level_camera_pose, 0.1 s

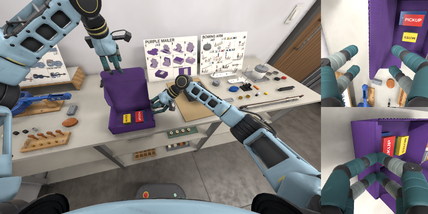R -34 466 370, -64 76 -12, -74 -65 -16, 0, tips 18 -1 129, 19 9 131, -19 8 132, -19 -4 129. L -188 230 419, -3 95 32, 20 32 -93, 49, tips 19 33 131, 19 -33 131, -19 -33 131, -19 32 131. Base. Head 0 50. Camera 547, 0 77 64, 100 0 0
R492617343436576488426435484000t500500500i500500500m500500500r500500500 L453557355497595532520532407049t500500500i500500500m500500500r500500500 B500500500 E500500

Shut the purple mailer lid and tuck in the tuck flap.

R491619343437577487425436484000t500502499i500491497m500488495r500504498 L453559360493594533519534408050
